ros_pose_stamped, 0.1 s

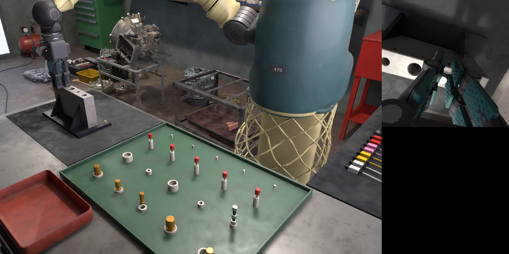R 706 -609 140, 0 1 -100, -16 -99 -1, 12. Camera 1323 344 522, -74 -48 -48, -55 84 0
pose: {position: {x: 0.7056, y: -0.6089, z: 0.1398}, orientation: {x: -0.997, y: 0.082, z: 0.000, w: 0.004}}
gripper: {position: 0.0120}

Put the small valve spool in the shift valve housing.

pose: {position: {x: 0.7049, y: -0.6103, z: 0.1391}, orientation: {x: -0.997, y: 0.082, z: 0.001, w: -0.002}}
gripper: {position: 0.0302}
